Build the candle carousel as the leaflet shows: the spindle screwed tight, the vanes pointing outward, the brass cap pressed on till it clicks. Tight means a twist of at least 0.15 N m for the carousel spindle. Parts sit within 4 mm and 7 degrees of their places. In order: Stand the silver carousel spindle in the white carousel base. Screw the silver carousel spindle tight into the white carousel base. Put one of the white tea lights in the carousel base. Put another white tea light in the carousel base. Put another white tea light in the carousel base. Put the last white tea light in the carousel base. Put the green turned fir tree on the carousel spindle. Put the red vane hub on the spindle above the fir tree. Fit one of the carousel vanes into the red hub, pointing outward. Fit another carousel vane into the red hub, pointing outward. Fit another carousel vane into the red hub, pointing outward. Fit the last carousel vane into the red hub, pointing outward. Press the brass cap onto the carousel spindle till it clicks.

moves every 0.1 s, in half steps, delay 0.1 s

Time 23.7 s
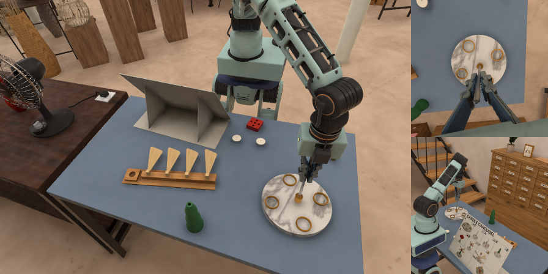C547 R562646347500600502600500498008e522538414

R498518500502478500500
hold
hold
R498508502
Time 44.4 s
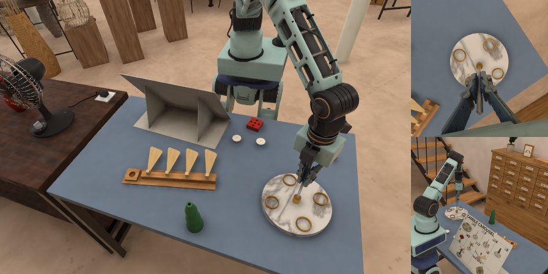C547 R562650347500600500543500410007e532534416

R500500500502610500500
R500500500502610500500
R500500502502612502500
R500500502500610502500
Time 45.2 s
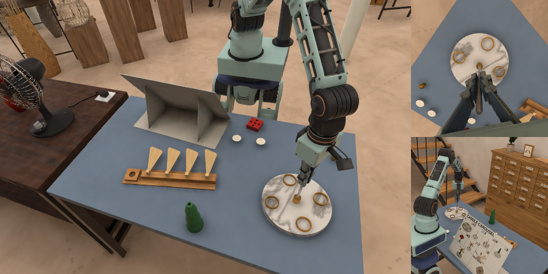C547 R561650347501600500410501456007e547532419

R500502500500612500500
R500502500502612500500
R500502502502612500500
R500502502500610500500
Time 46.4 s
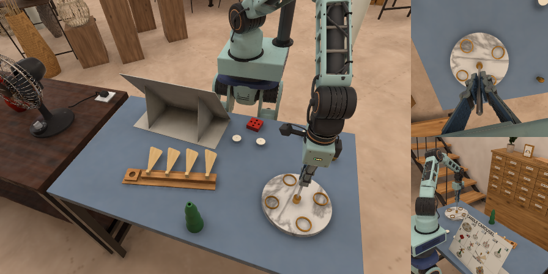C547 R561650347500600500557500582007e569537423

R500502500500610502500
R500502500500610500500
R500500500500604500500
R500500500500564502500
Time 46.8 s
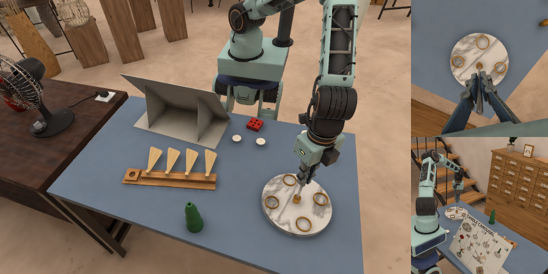C547 R562650347500600500598500520007e575540424

R500500500500522502515
R500500500500504500500
hold
hold
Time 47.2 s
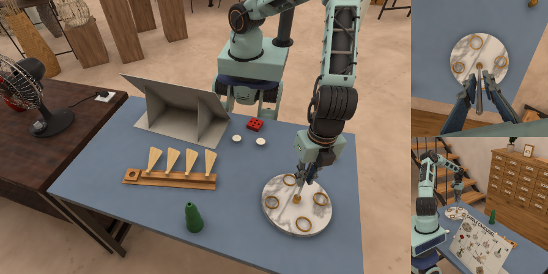C547 R562651347500600500599500516022e576541424

hold
hold
R500500500500452500500
R500500500500406500500e480488496
R498498500500390500500
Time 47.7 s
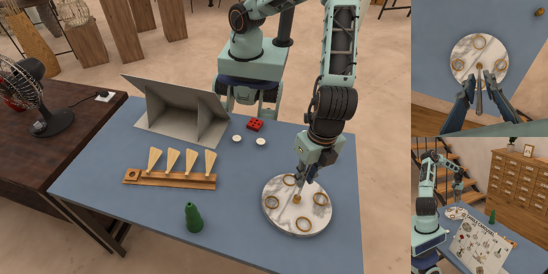C547 R561650347499600500582501557022e573539424

R498500500500390500500
R500500500500390500500
R500500500500388500500
R502500502500390500500
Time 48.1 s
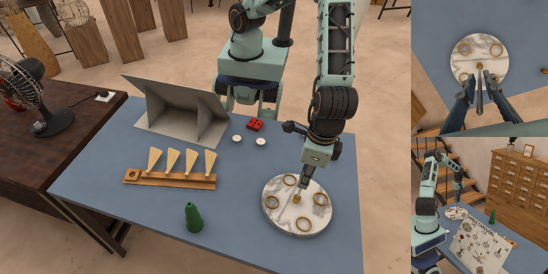C547 R561651347500600499523501597022e567536423

R500500500500390500500
R500500500500390500500
R500500500500390498500
R500500500500392498500
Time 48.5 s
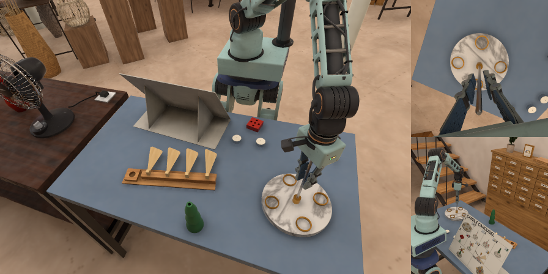C547 R561651347501600499435501576022e559533422

R500500500500388500500
R500498500500388500500
R500498500500388500500e472496494
R498500500500390500500
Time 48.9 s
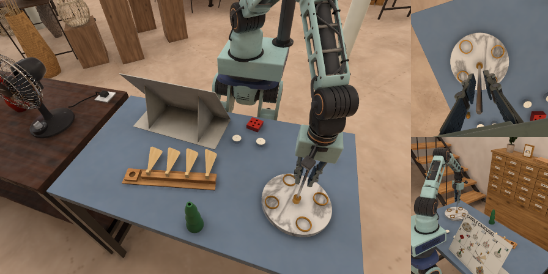C547 R561650347501600500400501502022e552532420

R500500502500390500500
R498500500500390500500
R500500500500388500500
R500500500500388500500
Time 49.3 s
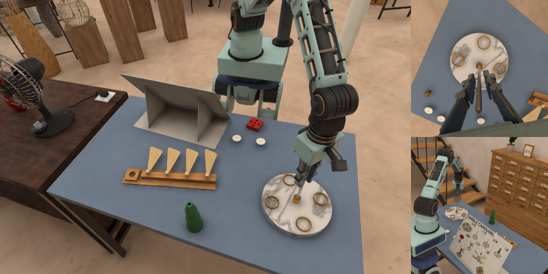C547 R561650347501600500432501427022e545532419

R502500500500390500500
R500502500500390500500
R500502498500388500500
R500500498500388500500
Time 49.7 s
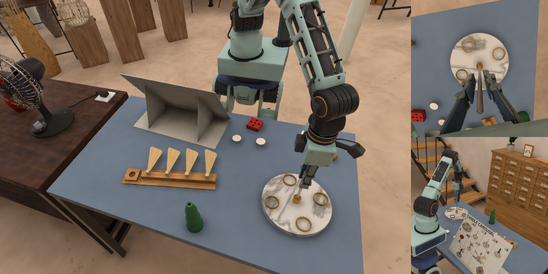C547 R561651347500600500498500400022e537533417

R500500500500390500500
R500500502500390500500
R500500500500388500500
R500500500500388500500
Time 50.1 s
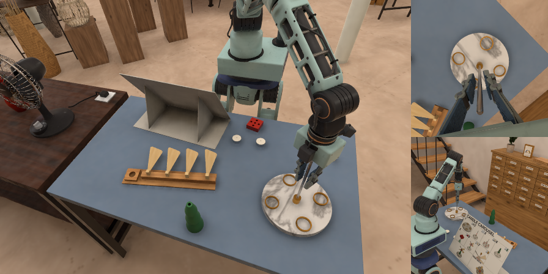C547 R562650347499600500580501440022e530535416

R500500500500390500500
R500502502500390500500e474512494
R500502500500398500500
R500500500500436500500
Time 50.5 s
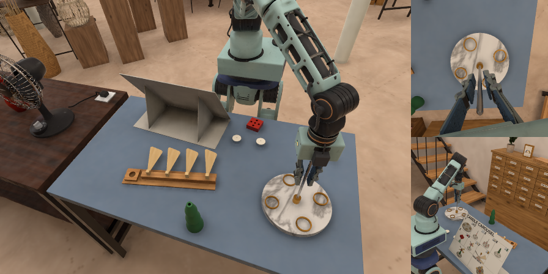C547 R561651347499600500599501512022e524537414

R500500500500476500500
hold
R500500500500502500478
R500500500
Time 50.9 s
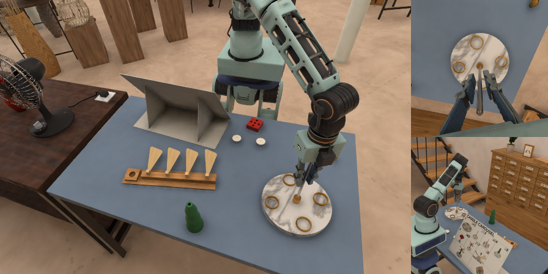C547 R561651347499600500599501516017e524538414

hold
hold
hold
hold
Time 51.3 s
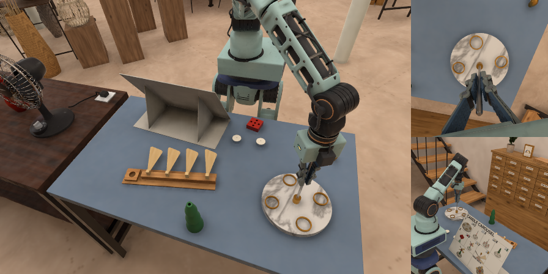C547 R562651347499600500599501516007e524538414

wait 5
R498500500
hold
hold
R498500500500546500500
R498500500500592500500
R498500500500610500500
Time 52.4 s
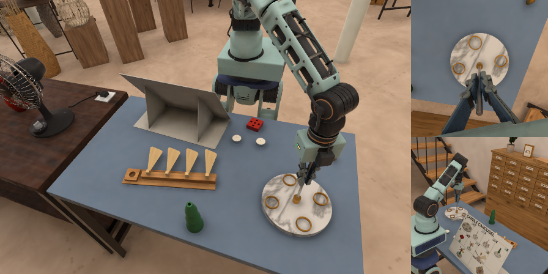C547 R562651347500600500598500482007e526537415

R498500500500610500500
R498500500500612500500
R498498500502612502500
R498498500502612502500
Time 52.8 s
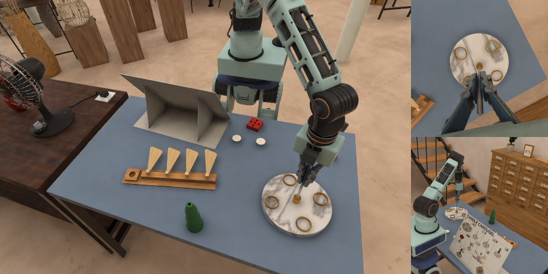C547 R562651347500600500561500421007e533534416

R498498500500610502500
R498498502500612502500
R498498502500612502500
R498500502500612500500
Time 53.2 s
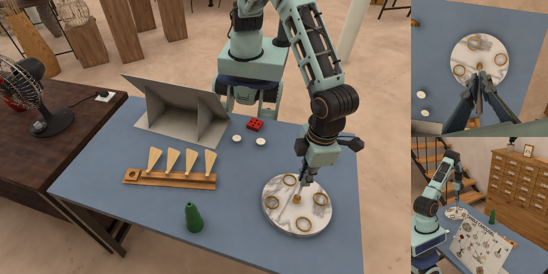C547 R562651347501600501482501402007e539532418

R498500502500612500500
R498500502502612502500
R498500502502612502500e544500508
R498500502502610500500
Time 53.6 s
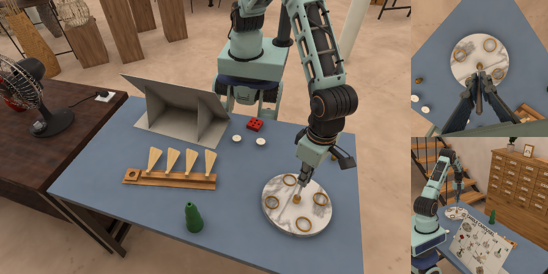C547 R561651347501600500410501456007e547532419

R498500502500612500500
R498500502500610502500
R498500502500612502500
R498500502500614500500
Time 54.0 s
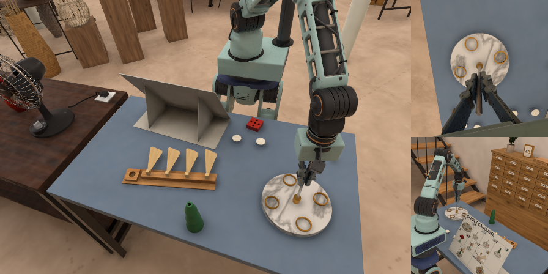C547 R561651347501600499407501537007e554532421

R498500502500612500500
R498500502502610500500
R498500502502610500500
R498500502500610502500
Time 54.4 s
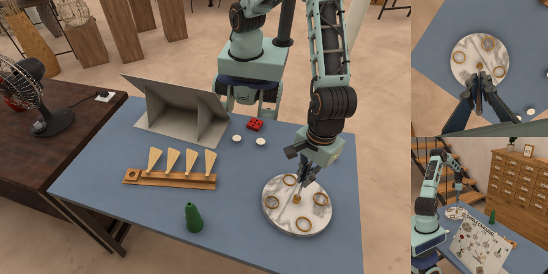C547 R561651347501600499457501590007e561534422

R500500502500610502500
R500500502500612502500e542516507
R500500502500610500500
R500500502500612502500
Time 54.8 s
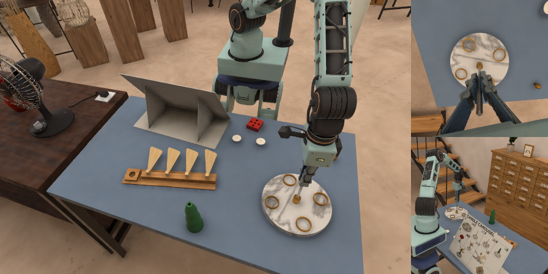C547 R561651347500600499548501588007e569537423

R498500500502610502500
R498500500502612500500
R498500500500602500500
R498500500500564502500
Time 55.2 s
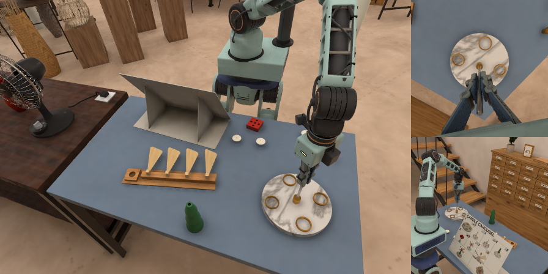C547 R561651347500600500597500526007e575540424

R500500500500522502515
hold
R500500500500500500500
hold
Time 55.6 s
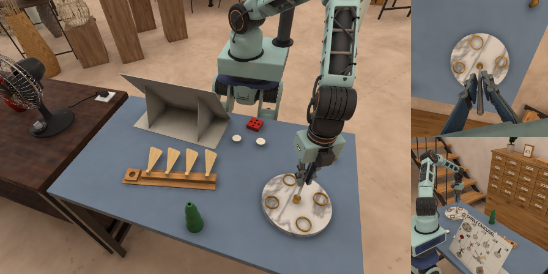C547 R561651347499600500599501516023e576541424

hold
hold
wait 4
R502502496502494500500
R503504490504486500500
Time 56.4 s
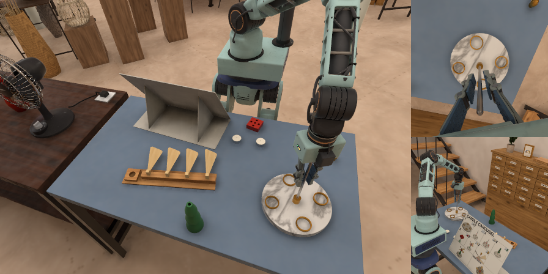C547 R562651347499600500598501518023e576541424

R505508482506474502500
R510510479508462503500
R512510481512448505500
R515510489513440507500
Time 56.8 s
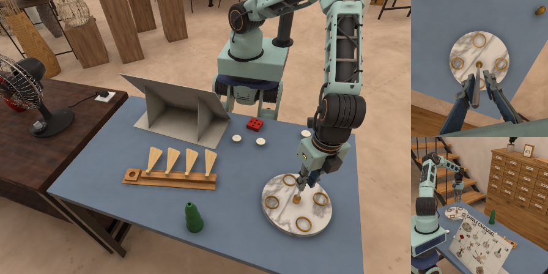C547 R563653343496600506589501545023e574548419

R516510497513438509500
R518510503511436509500e518528496
R515510507509436511500
R513510513509438513500
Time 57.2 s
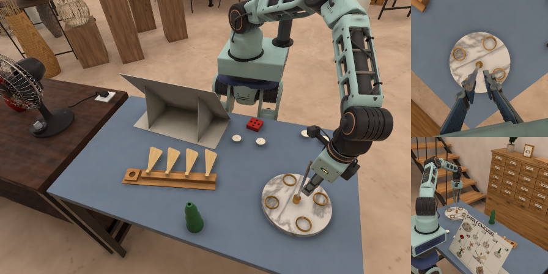C547 R567655344484598511559501581023e577554417

R511510515507438515500
R509514515505438514524
R507520515505436514500
R501526512503438516500
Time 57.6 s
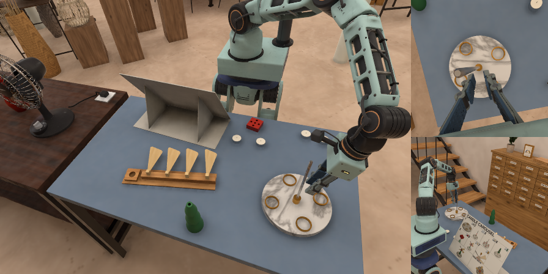C547 R568657346471596505521501598030e583553422

R493532511501438516500
R491536511497438516500
R489536515495438516500
R491536517495438516500
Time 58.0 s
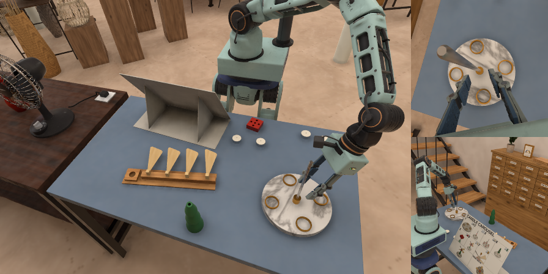C547 R566666349461591486468501595047e590550430

R493532515493438513500
R493530511493442513500
R494522505491450509500
R494518498493462507500
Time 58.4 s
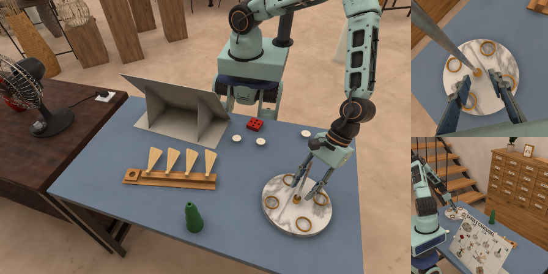C547 R565672352462586466434500575047e596548437

R491520489496476504500
R487524483498486502500
R485524485
R489518489498498500460
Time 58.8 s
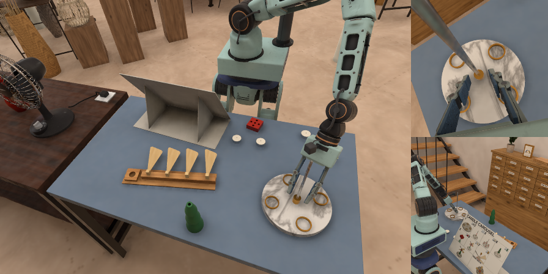C547 R562677349466584458422500562047e596551435

R495510494498500500460
R496504498500500500460
R498502500500500500466
hold
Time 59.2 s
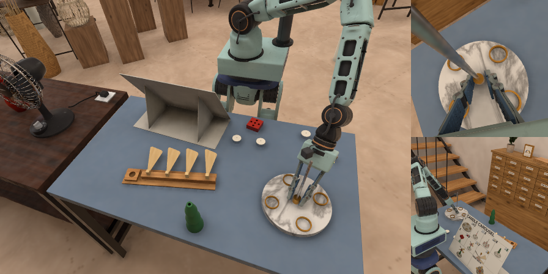C547 R562678348467584457421501562024e596552434

hold
R498502500500504500500
R498500500500518500500
R500500500500532500500
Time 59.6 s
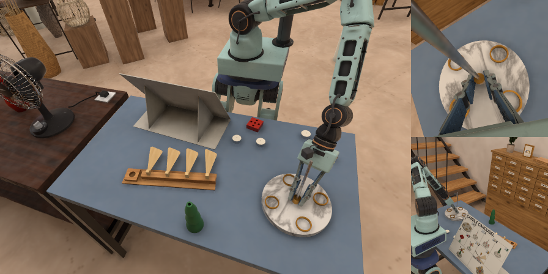C547 R562678348465584458425501566023e597553435

R500502500500538500500
R498502500500538500500
R498500500500540500500
R498500500500540500500
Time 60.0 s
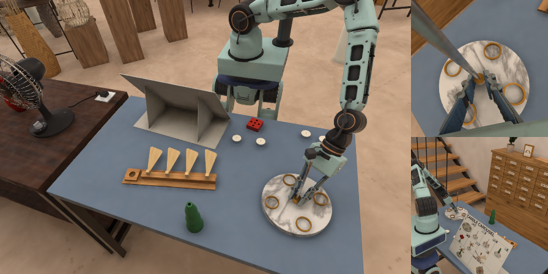C547 R562678348455584469443501582023e599560433

R498500500500540500500
R498500500500540500500
R498500500500540500500
R496500500498538500500
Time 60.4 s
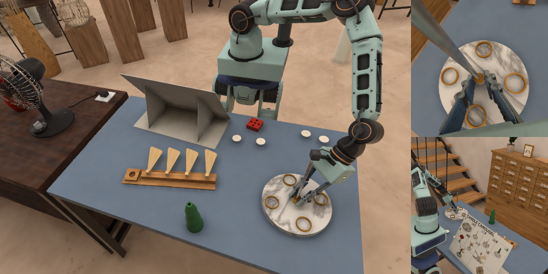C547 R562678347447584485473500596024e597568428

R496500500498524500500
hold
hold
R498500500500510500500
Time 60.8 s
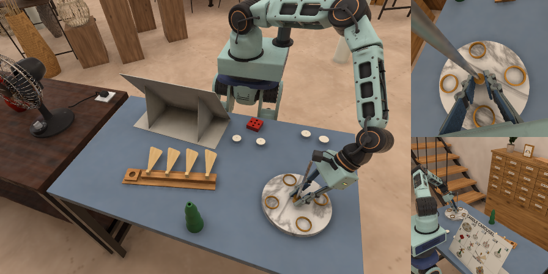C547 R562678347446584490483501599023e596570427

R498500500500520500500
R498500500500524500500
R498500500500522500500
R498500500500514500500
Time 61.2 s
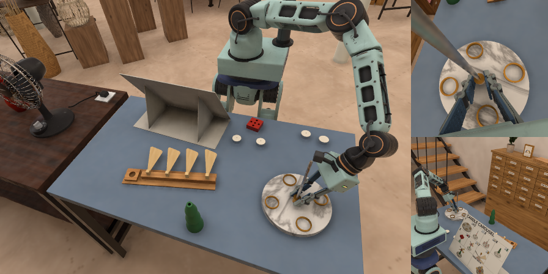C547 R562678347446584499499501600023e594574423

hold
hold
R498502500500512500500
R498502500500520500500
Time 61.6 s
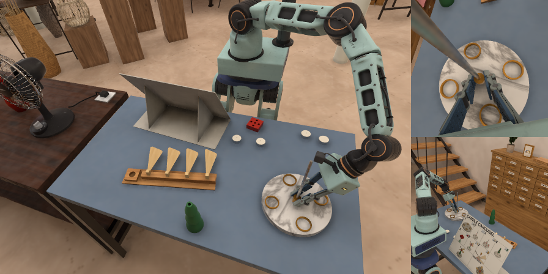C547 R562678347446584501504501600023e593576422

R496502500500524500500
R498502500500522500500
R498502500500514500500
hold
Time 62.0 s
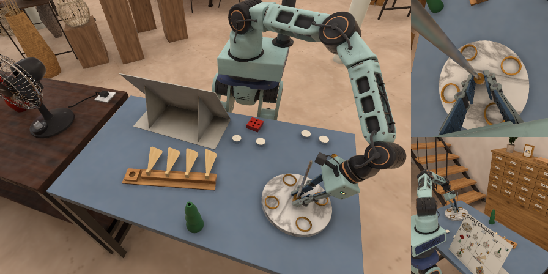C547 R562678347446584509517500599023e589580418

hold
R500502502500504500523
hold
hold
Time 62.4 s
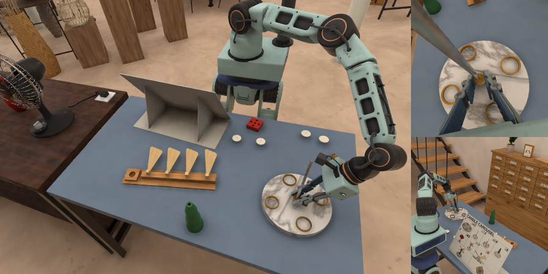C547 R562678348446584510518500598035e589580418

R498502498
hold
hold
R500500496
R508492495
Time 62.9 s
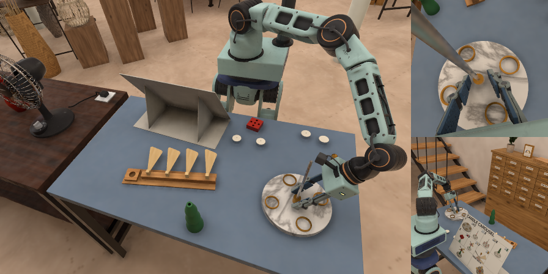C547 R562678347446584510519500598046e589580418

R516482495
R526470496498498498500
R532466499499496494500
R539476515497494486500
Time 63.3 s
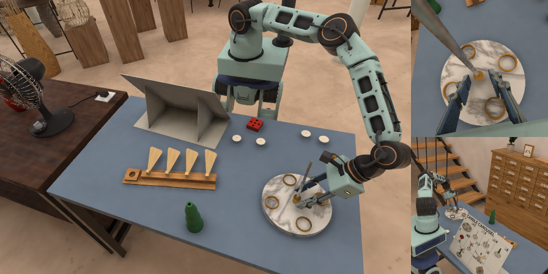C547 R566673346447585509518501598046e590577419

R543488538496490480500
R551494560498490478500
R556498577498490478514
R553502587498490480500
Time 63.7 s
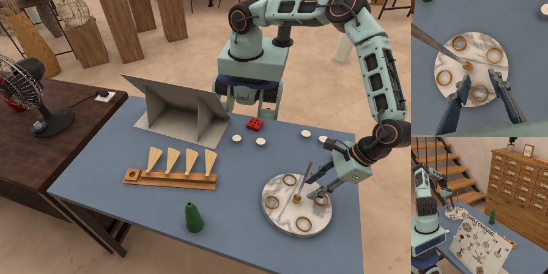C547 R576671356460592504511501599046e595559430

R548502594499492482500
R548502598501492482500
R550502598499492482500
R552502601499492482500
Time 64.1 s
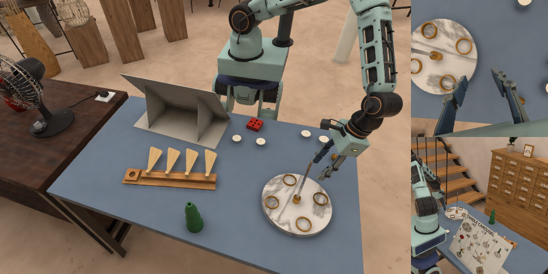C547 R587672377474596500504501600060e597543443

R550504600501492482500
R550504602504492480500
R546502598502492480500
R543504588501492482500
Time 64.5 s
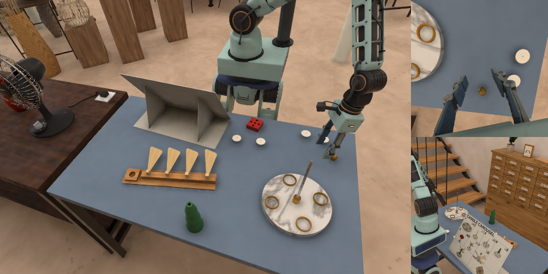C547 R598672399488599499498501600060e594532453

R538506575503492484500
R528508552503494486500
R516508529503496490500
R507506513
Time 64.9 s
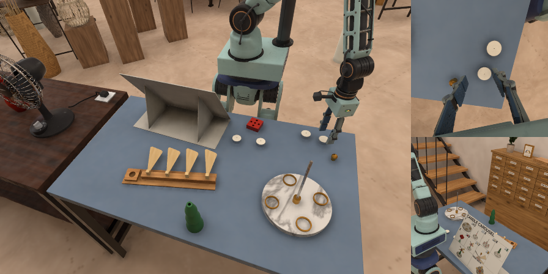C547 R605674413499600499493501600060e590527454

hold
hold
hold
R500506502
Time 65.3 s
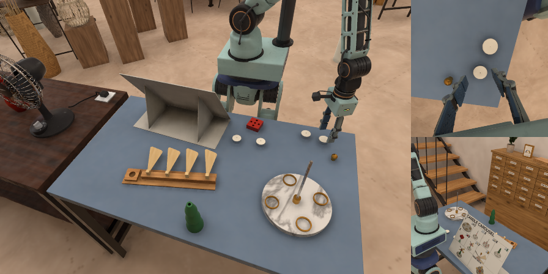C547 R606674414500600500492500600060e590527453

R500516502
R500526502
R500532502500500500489
R500528502
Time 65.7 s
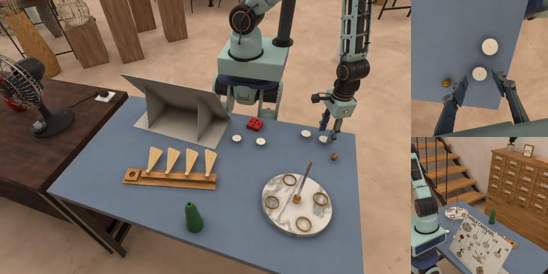C547 R606678415500600500492500600060e591530451

R500520500
R500510500
hold
hold
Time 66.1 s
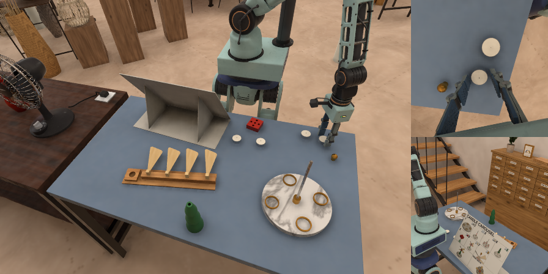C547 R606682415500600500492500600049e592532449

R500500500498500500477
hold
R500500500500500500500
hold
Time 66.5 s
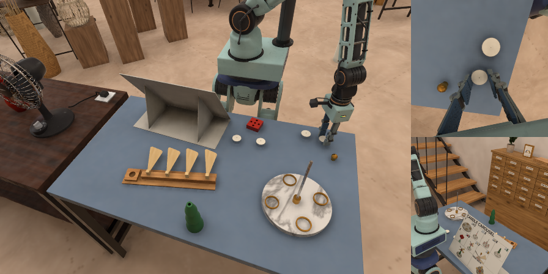C547 R606682415500600499492501600037e592532449

hold
hold
R500498500
R500490500
